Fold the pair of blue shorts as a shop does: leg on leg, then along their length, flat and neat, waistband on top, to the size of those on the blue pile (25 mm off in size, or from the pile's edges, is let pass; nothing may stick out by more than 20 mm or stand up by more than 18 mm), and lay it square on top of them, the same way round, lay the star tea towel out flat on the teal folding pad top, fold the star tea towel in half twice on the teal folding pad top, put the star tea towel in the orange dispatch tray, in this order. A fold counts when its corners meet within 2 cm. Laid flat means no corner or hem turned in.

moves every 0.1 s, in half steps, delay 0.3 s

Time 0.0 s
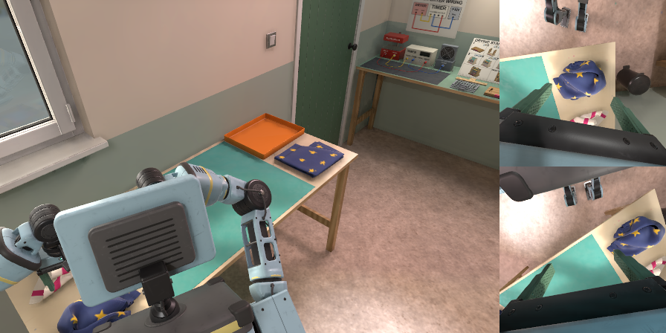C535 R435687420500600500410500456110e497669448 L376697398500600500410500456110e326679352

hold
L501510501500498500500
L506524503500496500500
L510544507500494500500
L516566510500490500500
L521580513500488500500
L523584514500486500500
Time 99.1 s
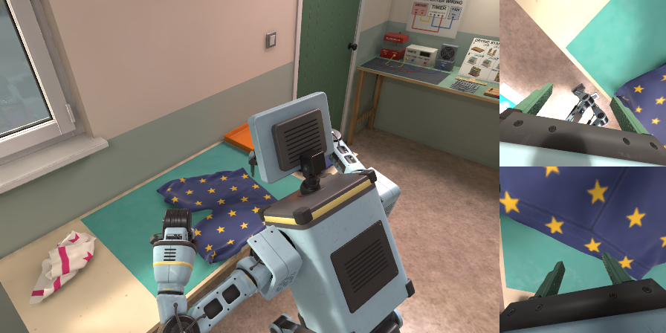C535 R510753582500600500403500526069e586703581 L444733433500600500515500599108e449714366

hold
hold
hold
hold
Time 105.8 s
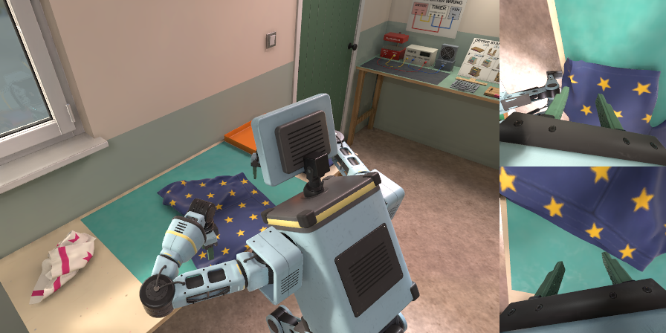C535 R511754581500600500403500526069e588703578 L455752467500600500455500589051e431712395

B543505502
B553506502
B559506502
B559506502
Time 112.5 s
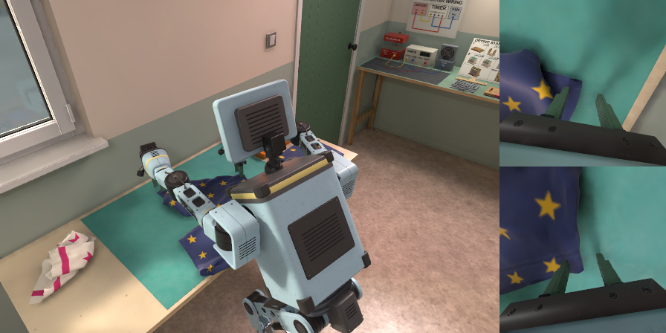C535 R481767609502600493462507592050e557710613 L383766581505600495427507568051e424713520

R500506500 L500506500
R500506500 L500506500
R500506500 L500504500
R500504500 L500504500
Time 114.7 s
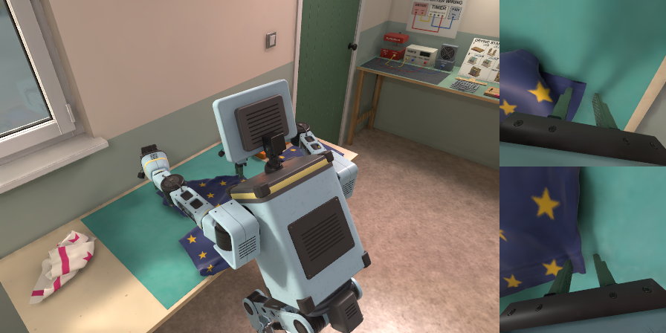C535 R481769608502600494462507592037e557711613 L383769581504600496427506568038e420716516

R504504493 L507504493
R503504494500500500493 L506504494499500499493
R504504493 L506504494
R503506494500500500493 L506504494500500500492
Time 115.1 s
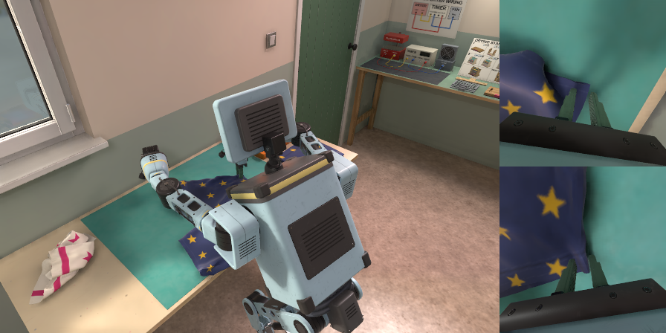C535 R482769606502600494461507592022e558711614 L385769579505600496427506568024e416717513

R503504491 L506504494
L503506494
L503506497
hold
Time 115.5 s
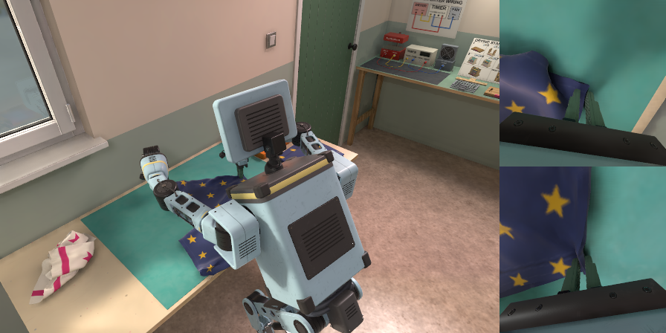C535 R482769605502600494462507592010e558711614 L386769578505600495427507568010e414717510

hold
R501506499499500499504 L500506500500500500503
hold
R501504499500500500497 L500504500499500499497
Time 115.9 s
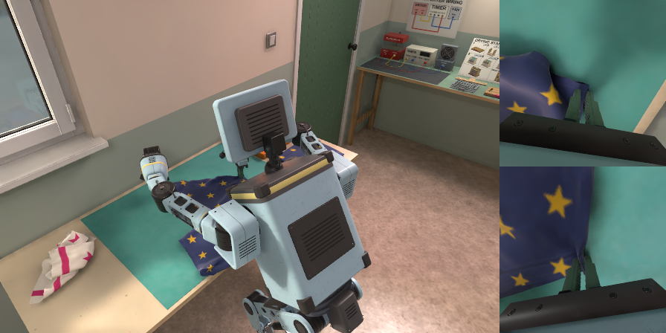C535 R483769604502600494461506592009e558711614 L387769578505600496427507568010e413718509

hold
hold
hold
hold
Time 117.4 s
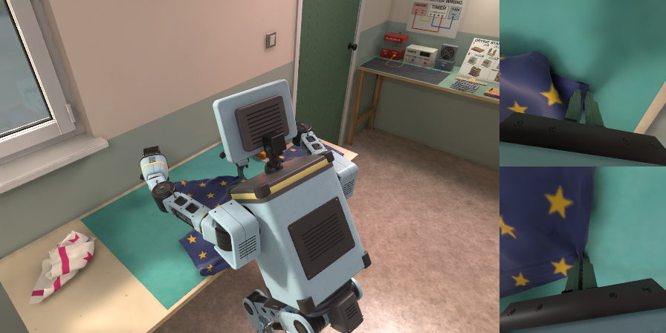C535 R483769604501600493461507592004e559711614 L387769577505600495427507568010e413718509

R501510501500500500503
hold
R500508500 L500508500
hold
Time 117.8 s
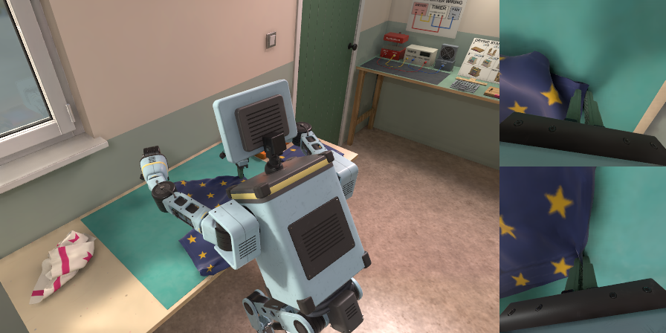C535 R483769604501600494461506592003e559711614 L387769577505600495427507568009e413718509

L499510501
hold
hold
hold
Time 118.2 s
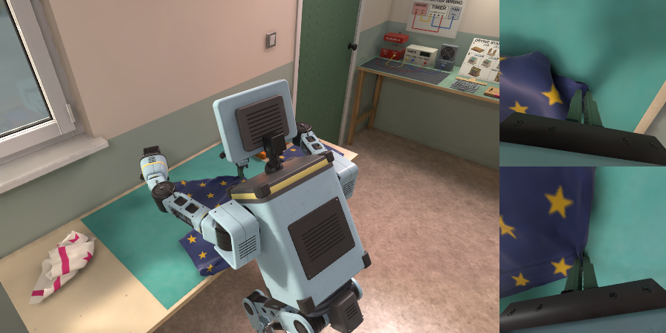C535 R483769604502600494461506592004e559711614 L387768577505600495427507568006e413718509

L499510501500500500490
hold
hold
hold
hold
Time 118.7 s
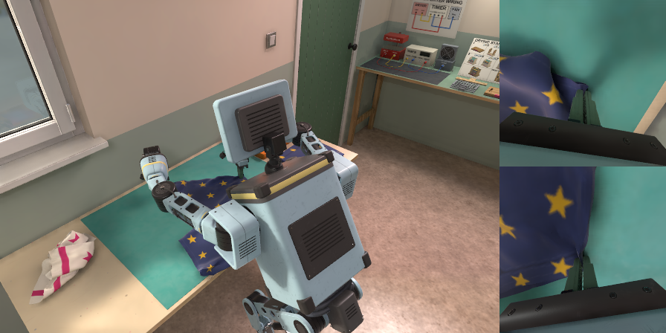C535 R483769604501600494461506592004e559711614 L387768577505600495427507568003e413718509

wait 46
R501504501 L499506501501500501500
R503500500501498499500 L500500500
R503492497503496500500 L500488497503500503500
R501484496503496500500 L503476494503500503500
R501478496504496501500 L504468493504500504500
R501478496504494501495 L503470491504500504500
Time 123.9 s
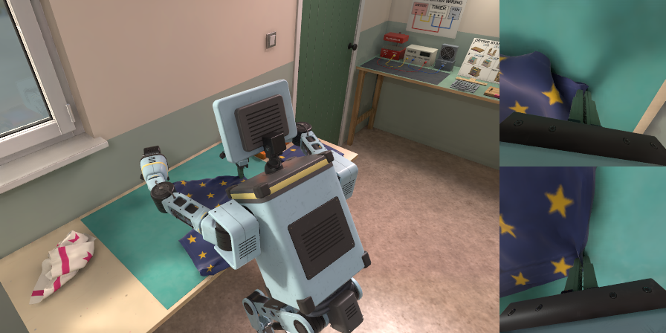C535 R483768604502600494461506592004e559711614 L387768577505600496427506568003e413718508

R503480497504494501500 L501470490503500503500
R504480499504496501500 L501472490503500503500
R504484499503496500500 L503476494
R501490499 L503484497501500501500
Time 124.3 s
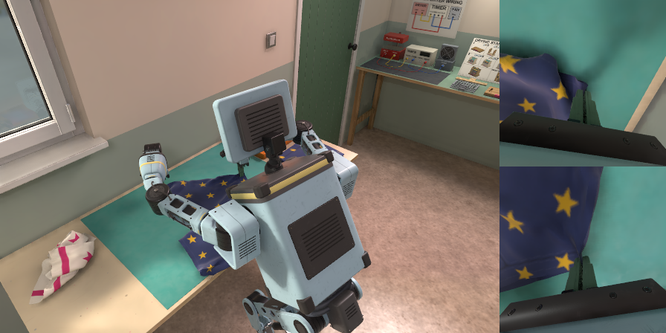C535 R483764603501600497457503590003e559709614 L388762576501600499427502568003e409716503

R500496497 L503492500
hold
R500500500
hold
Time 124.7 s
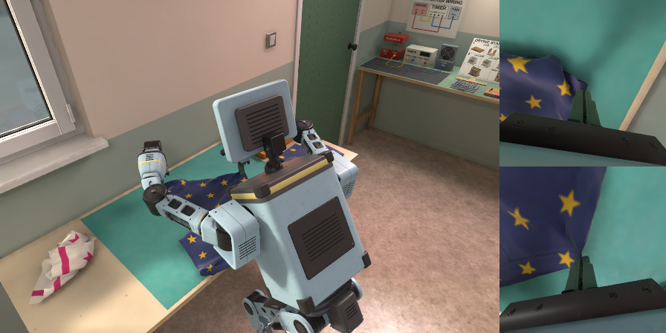C535 R484761603501600499455501589003e560707614 L388757574500600500427500568003e407714501

L500500500
R500496503501498501500 L499494499500502500500
R497492506501496501500 L497486497500506500500
R493482510501494501500 L494474494500510500500
R490476513500494500500 L490464493500512500500
R492472514500492500500 L489458492500514500500
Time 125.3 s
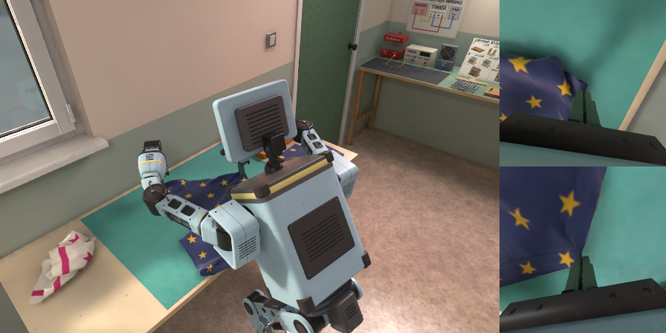C535 R484761603501600499455501589003e560707614 L388757574500600500428500569003e407714501

R493474516503492500500 L490458490500514500500
R494474517503492500500 L491458492500514500500
R493474516500492500500 L491458494500514500500
R493474516500492500500 L490458493500514500500
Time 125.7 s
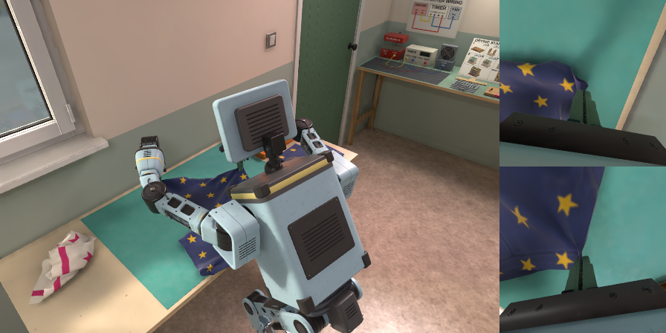C535 R482756605501600499450501587003e559705613 L386750573500600500434500575003e407711500

R494474514501494501500 L490458490499512501500
R499474507501496501500 L496460487
R503474500 L501460487
R503474497 L503460486e494476486
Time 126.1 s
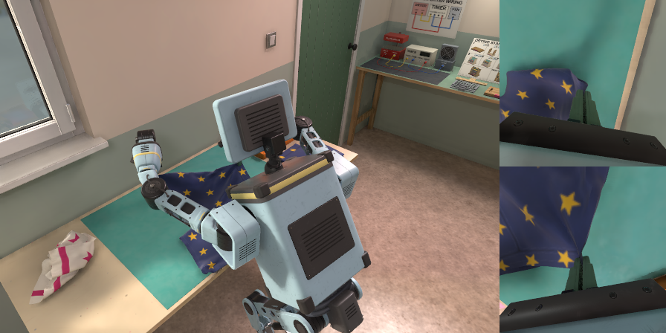C535 R481751609500600500445500584003e557702613 L384741571500600500442500581003e408706500

R501474496 L503460483
R501476493 L503462483500502500500
R503476491 L504462484e498470484
R504474493 L504462487e501462484
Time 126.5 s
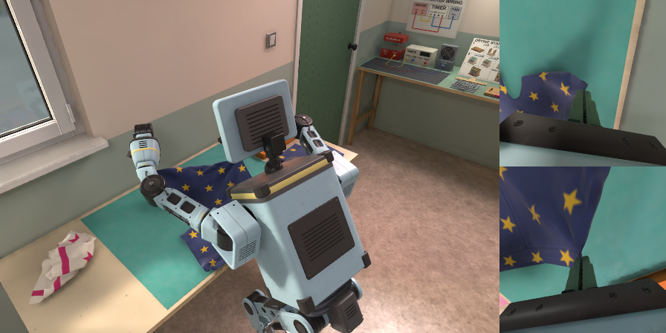C535 R481745609500600501444499583003e557700612 L384732569499600500444500583003e407701499

R504472493 L503458486
R504474493 L504458484e504464484
R504478493 L504462484
R503480494 L503468486e503474489
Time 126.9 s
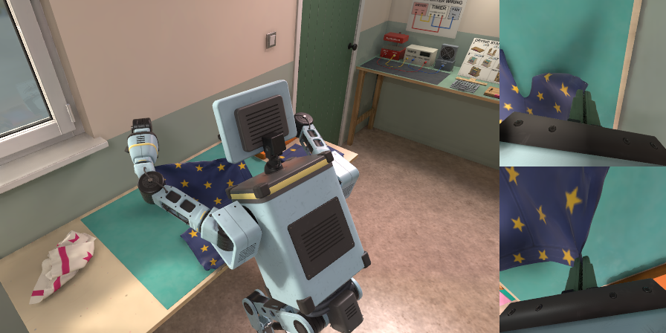C535 R481740608500600501444499583003e558697612 L385724565499600500445500583003e407695496

R501486499 L503478489
L501488493
hold
R500500500
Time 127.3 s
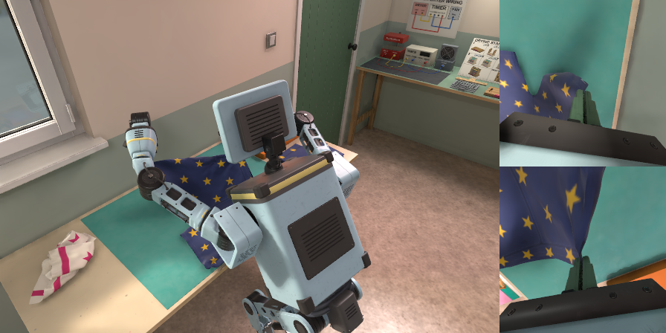C535 R482734606500600501444499583003e558695611 L386716562499600500445500583003e408689493

R500498500
hold
hold
hold
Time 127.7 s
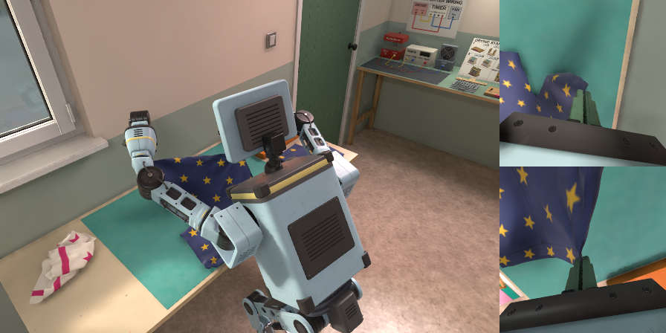C535 R482734606500600501444499583003e558695611 L386714561500600500445500583003e408688493

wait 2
R503498497 L506496494503500500500
R508494494501500501500 L511492486504498501500
R515488490503500503500 L520482474506498503500
R520486486506498503500 L528474466507498504500
R522486483506498503500 L532472464507498504500
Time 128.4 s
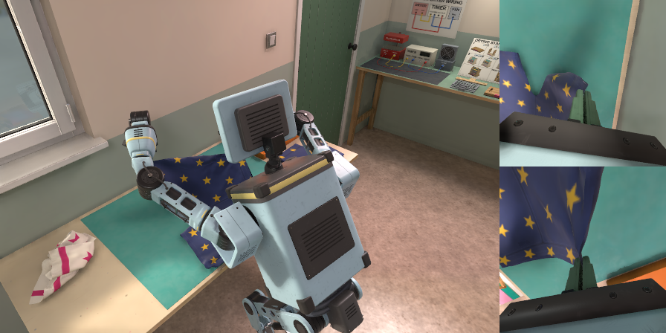C535 R482734606500600501444499583003e558694611 L386714561499600500445499583003e407688492

R522484483506498503500 L534474466507500504500
R523484486504500504500e528484500 L532474464507500504500e490490453
R523484486504500504500 L531474463507498504500
R522484483506498503500 L531476460507498504500
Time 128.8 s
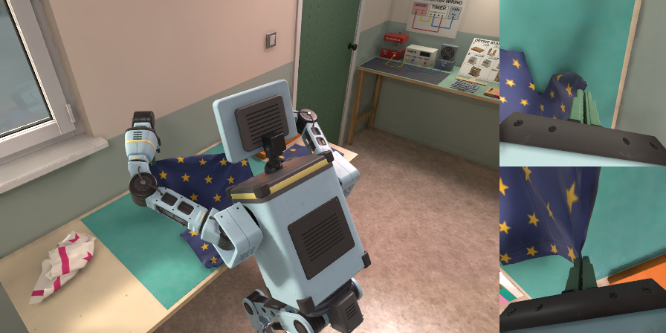C535 R486731603498600504443495582003e562693612 L392710554496600505443493582003e403687482

R521486476507498504500 L531480460509500506500
R522488472507500504500 L531484457510500504500
R521488467504500504500 L532486456510500504500
R520490469504500504500 L532488456510500507500
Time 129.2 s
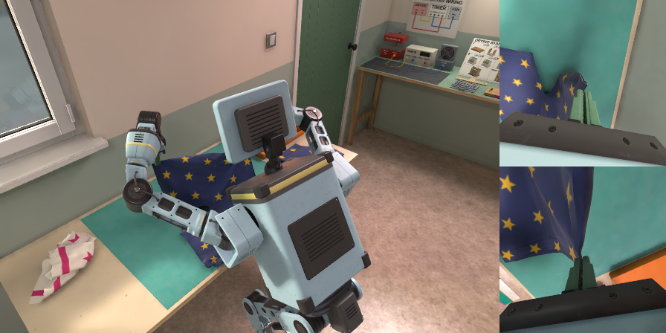C535 R491728600495600508443490582003e567690612 L399704547492599511443487581003e401686472

R521492470506500503500 L531488457510500507500e497498452
R522490469506500503500 L529488456509500506500
R521488467506500503500 L526490456509500506500
R515492476506500503500 L518492464507500504500
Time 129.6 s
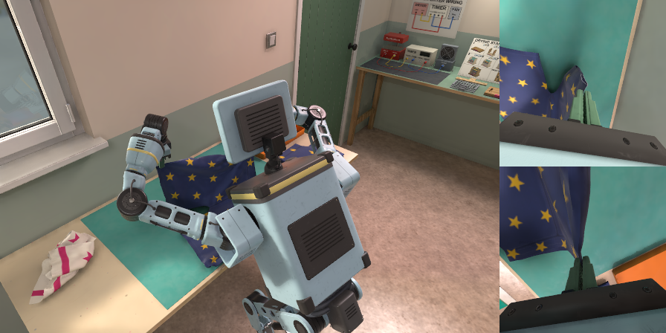C535 R495726594491599512443485581003e571689612 L406701537487597518444478580003e399687462

R510496484 L513494476504500501500
L508498489501500501500
R501500499 L503500497
hold
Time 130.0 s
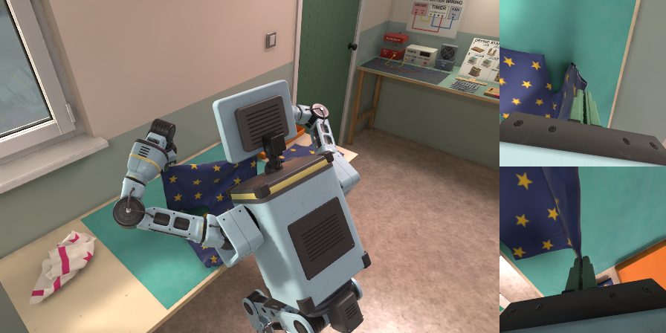C535 R500724587488598517444480580003e574686611 L411699529483595525445470578003e399687453

hold
hold
hold
hold
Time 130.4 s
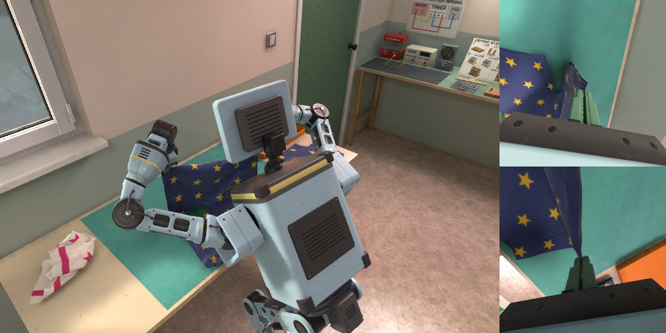C535 R500723586488598517444479580003e574686611 L412699527482595526445469578003e399688452

hold
hold
hold
hold
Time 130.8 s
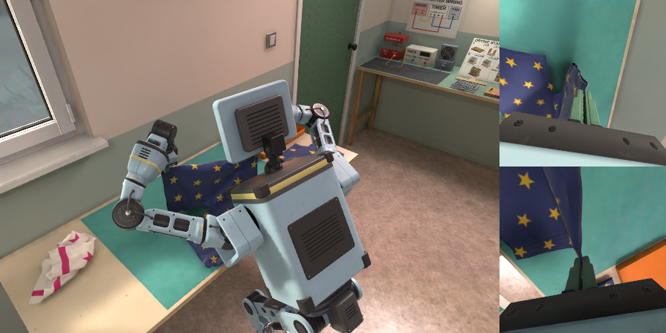C535 R500724586488598517444480580003e574686611 L412699527482595526445469578003e399687452

hold
hold
hold
hold
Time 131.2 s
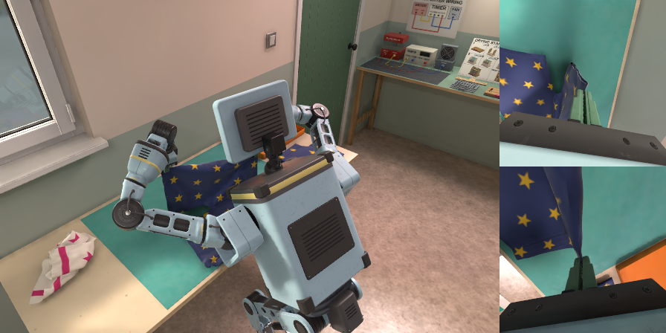C535 R500724586488598517444480580003e574686611 L412699527482595526445469578003e399688452

hold
hold
hold
hold
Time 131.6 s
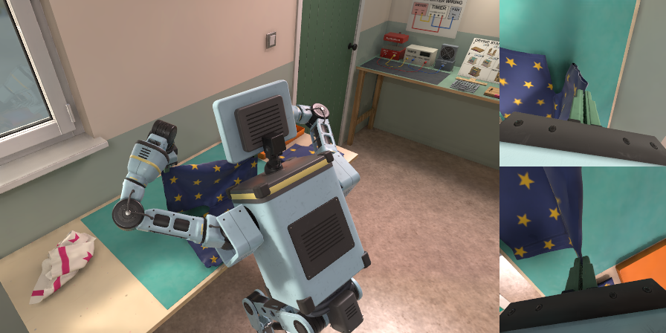C535 R500724586488598517444480580003e574686611 L412699527482595526445469578003e399688452

hold
hold
hold
R499500501 L499498501 B498500500
R496500504 L497498506 B497500500
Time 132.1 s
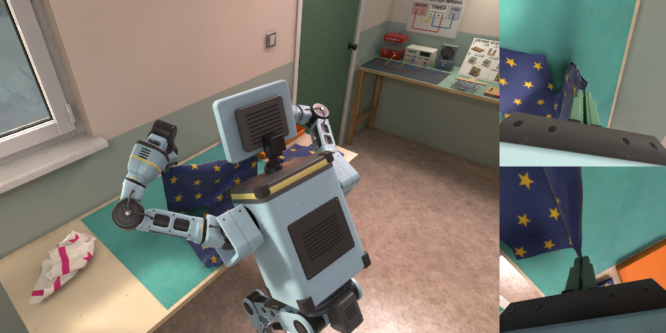C535 R500724586488598517444480580003e574686611 L412699527482595526445469578003e399688452

R497498506 L497500506 B496500500
R496498507 L494500509 B496500500
R493500510 L493500510 B494500500
R492500511 L492500511 B493500500
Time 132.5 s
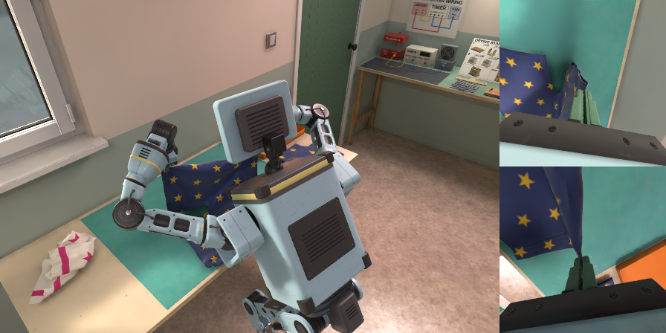C535 R500723586488598517444480580003e574686611 L412699527482595526445469578003e399687452

R490500513 L492500511 B492500500
R489500514 L489498514 B491500500
R487500516 L487500516 B490500500
R487500518 L486500517 B489500500
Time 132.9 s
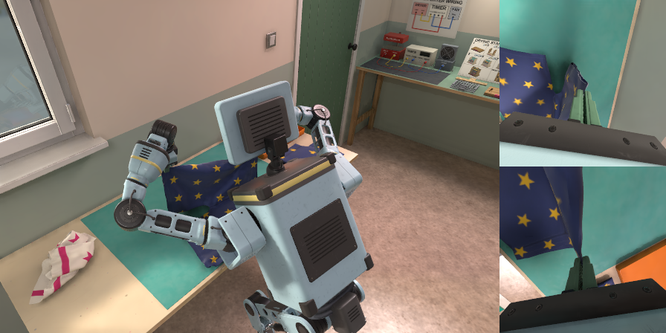C535 R500723586489598517444480580003e575687609 L412699527482595525445469578003e401687451

R487500518 L486498517 B488500500
R486500520 L486498520e503492511 B488500500
R485498521501500501500 L485500521 B487500500
R482498524 L483500523 B486500500
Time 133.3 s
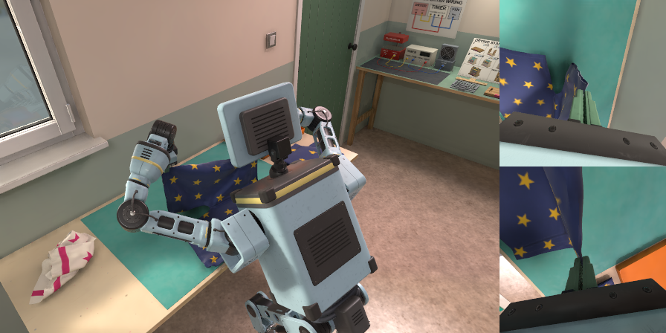C535 R500724587489598517444480580003e576687606 L412699527482595525445469578003e403687450

R482500524e491496497 L482500524 B485500499
R482500524 L482498524 B485500499
R482498524 L482500524 B484500500
R480500526 L480500526 B484500500
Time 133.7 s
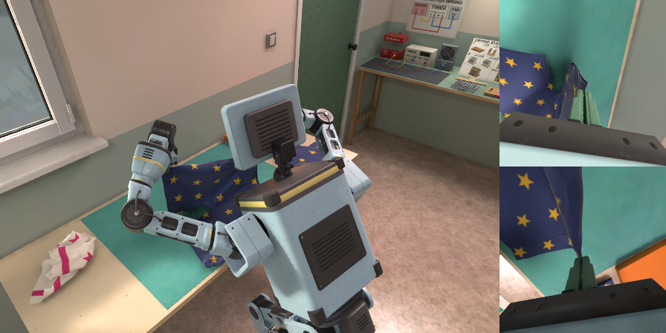C535 R500723587488598517444479580003e578688601 L412699527483595525445469578003e407686449

R480500528 L479500527 B483500500
R480500528 L480498528 B483500500
R479500527 L480498528 B483500500
R479500527 L479500527 B483500500
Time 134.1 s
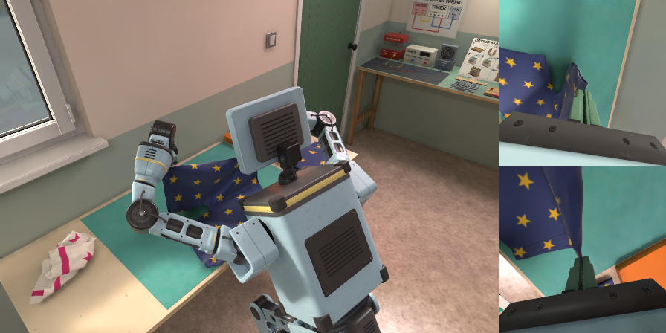C535 R500723587488598517444479580003e579688596 L412699528483595525445469578003e412686448

R480500528 L479502527e506492520 B483500500
R480500528 L479500527 B483500500
R479498527 L480498528 B483500500
R479500527 L479500527 B483500500
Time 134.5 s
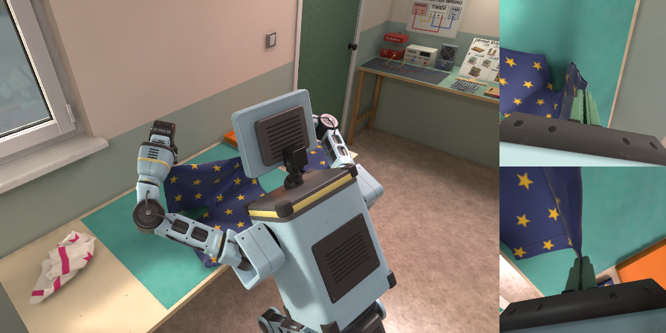C535 R500724587488598517444479580003e580689589 L412699528483595525445469578003e417686448

R479500527 L479500527 B483500499
R480498528 L480500526 B483500499
R480498526 L482500527 B484500500
R482500524 L480498526 B484500500
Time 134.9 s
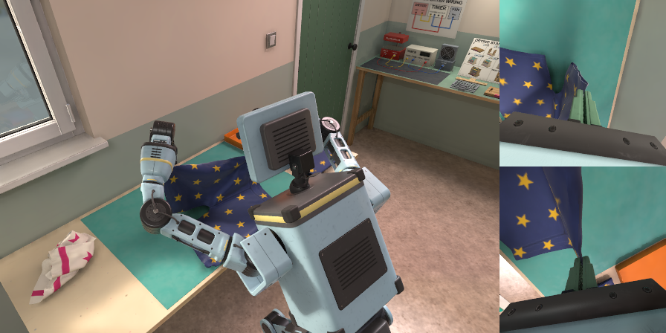C535 R500724587488598517444479580003e581689583 L412699528483595525445469578003e423685447

R480500526 L482500524 B485500500
R482500524 L483500523 B485501500
R483500523 L483498523 B486500500
R485500521 L483500520 B487500500
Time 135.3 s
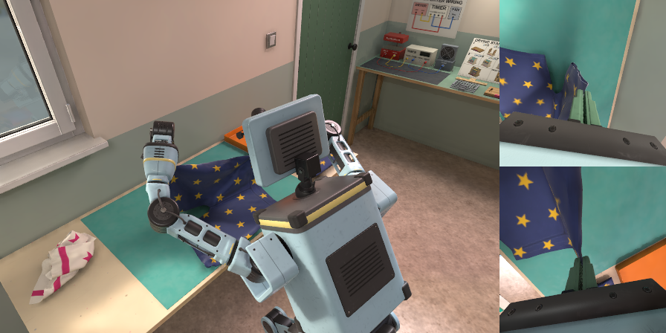C535 R500723587488598517444479580003e581690576 L412699528483595525445469578003e429684447

R487500521 L486500520 B488500500
R487500518 L486500520 B489500500
R487500516 L486500517 B489500500
R489500517 L489500514 B490500500
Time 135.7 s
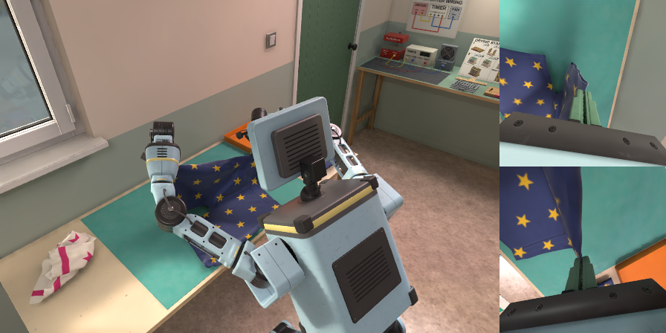C535 R500723587488598517444479580003e580690570 L412699528483595526446469578003e434684447

R490500516 L490498513 B491500500
R490498513 L492498514 B493500500
R492500511 L492500511 B494500500
R494500509 L493502510 B495500500
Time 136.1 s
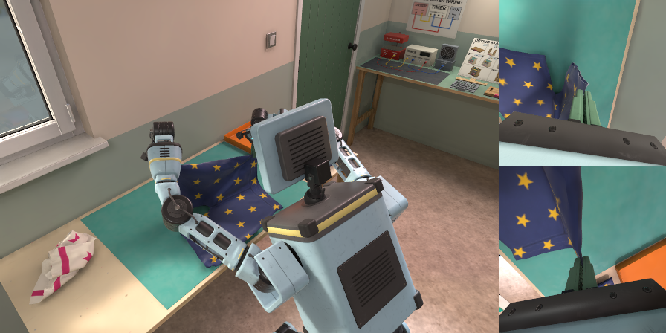C535 R500723587488598517444479580003e580690565 L412699528482595526446469578003e439683448

R494500506 L494500506 B495500500
R496498504 L496498504 B496500500
L497498503
R499500501
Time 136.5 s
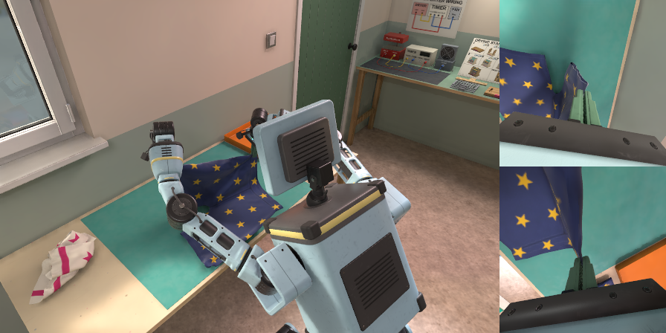C535 R500724587488598517444479580003e579690562 L412699528483595526446469578003e443683449

hold
hold
hold
hold
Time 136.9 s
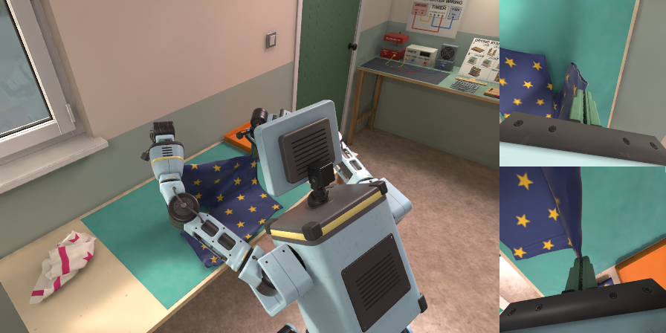C535 R500724587488598517444479580003e579690561 L412699528482595526446469578003e444683449

R504502496 L504502493
R508504491501500501500 L511506486501500501500
R513506482506500503500 L520510472
R517508474507500504500 L527514462503500500500
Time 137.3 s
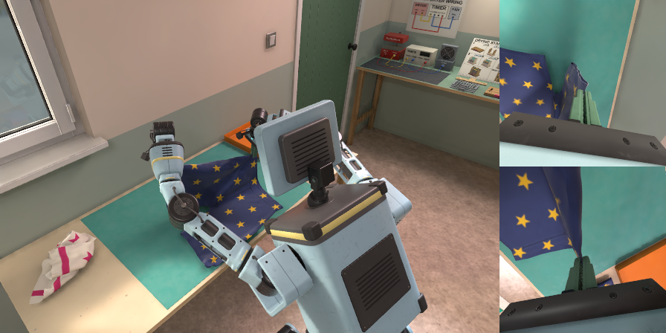C535 R500724587488598517444479580003e579690561 L412699528482595526446469578003e444683449

R520510474506500503500 L529516456504500501500
R520510474504500504500 L528516455
R518508473504500504500 L528516455501500501500
R518508473506500503500 L528516455501500501500
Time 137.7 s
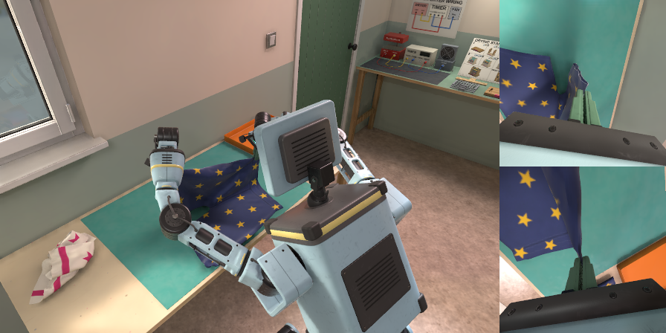C535 R503725583486597521445475580003e584691563 L416701521481594527446467577003e439686441

R520510472506500503500 L528518455e485510446
R521510473506500503500 L527518459503502500500
R521510476504500504500 L528516460
R520510477504500504500 L528518460501500501500
